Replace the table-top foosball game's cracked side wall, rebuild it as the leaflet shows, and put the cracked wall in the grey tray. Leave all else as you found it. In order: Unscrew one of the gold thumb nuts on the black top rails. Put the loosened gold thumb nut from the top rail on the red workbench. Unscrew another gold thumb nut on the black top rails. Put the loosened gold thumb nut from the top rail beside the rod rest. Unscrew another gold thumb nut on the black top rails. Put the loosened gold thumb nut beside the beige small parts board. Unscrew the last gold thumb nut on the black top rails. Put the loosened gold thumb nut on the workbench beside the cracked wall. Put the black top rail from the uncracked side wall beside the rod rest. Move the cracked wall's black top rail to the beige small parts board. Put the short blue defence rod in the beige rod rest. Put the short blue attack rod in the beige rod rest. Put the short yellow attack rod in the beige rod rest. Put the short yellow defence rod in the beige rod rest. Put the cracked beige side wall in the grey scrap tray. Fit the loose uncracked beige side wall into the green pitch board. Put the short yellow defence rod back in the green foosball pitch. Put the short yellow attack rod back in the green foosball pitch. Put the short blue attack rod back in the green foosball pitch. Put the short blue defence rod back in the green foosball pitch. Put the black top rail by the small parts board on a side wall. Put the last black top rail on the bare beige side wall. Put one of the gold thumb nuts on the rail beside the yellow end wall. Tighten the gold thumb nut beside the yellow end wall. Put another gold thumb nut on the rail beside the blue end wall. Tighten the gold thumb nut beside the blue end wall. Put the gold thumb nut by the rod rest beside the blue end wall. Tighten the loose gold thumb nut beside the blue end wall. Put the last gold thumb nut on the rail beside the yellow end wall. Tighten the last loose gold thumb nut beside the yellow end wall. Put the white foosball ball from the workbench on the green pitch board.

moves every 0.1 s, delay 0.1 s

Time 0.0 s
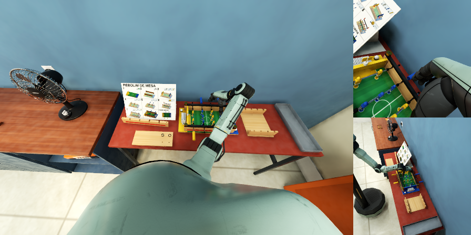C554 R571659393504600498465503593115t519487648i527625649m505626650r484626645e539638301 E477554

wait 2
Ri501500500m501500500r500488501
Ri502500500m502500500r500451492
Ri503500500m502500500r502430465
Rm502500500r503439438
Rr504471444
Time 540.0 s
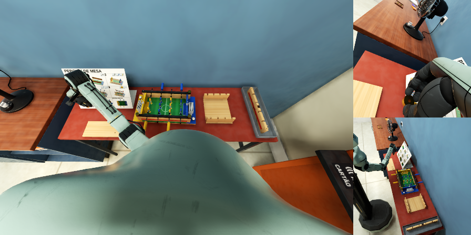C562 R363653356503600502407502538017t518538648i530575650m507572649r487552567e449636294 E510562

R545500532499490499500
R544500532499489500500
R544501531500489500500
R544501531500490499500t502512496m500497498
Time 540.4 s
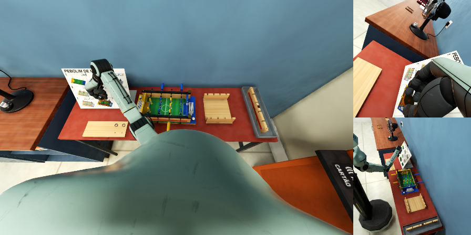C562 R385653372503600502402502520017t518538648i530575650m507572649r487552567e461635305 E510562

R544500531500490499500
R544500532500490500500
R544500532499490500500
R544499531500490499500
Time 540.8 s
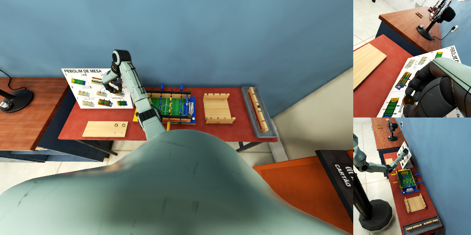C562 R404654386502600503400502504017t518538648i530575650m507573648r487552567e470630316 E510562

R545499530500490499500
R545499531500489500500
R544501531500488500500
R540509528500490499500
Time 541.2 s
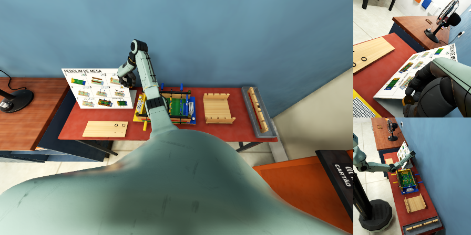C562 R423654399502600503401502487017t518538648i530575650m507573648r487552567e479619328 E510562

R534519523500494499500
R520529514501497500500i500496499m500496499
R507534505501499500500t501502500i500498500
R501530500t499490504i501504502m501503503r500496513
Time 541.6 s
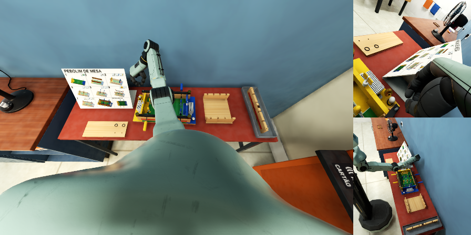C562 R433666405502600503402502480000t520550645i530567648m507568647r487552567e483613332 E510562

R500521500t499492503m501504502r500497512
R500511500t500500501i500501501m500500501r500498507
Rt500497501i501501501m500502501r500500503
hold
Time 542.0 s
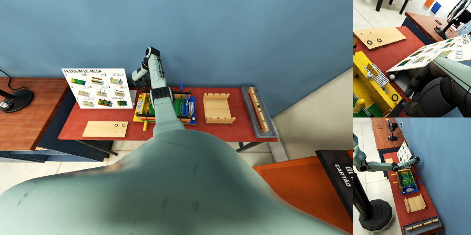C562 R433671406502600503402502480006t520545647i530570649m508570649r487548578e483614332 E510562

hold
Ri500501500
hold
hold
